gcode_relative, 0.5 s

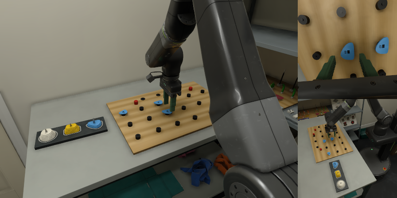R 590 -86 59, 0 0 -100, 100 -2 0, 52. Base. Camera -32 250 519, 80 -31 -52, -37 -93 -2

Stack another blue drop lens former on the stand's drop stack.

G91 G1 X1.0 Y0.3 Z-12.2 A0.0 B0.1 C-0.5 S51.8
